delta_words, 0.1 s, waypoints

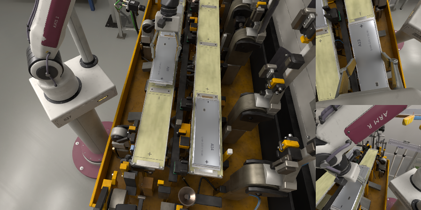R 37 660 663, -4 95 -32, -99 0 14, 92. Camera 1014, 1 85 52, 100 -1 0

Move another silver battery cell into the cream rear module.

R right 7 up 13 close 12
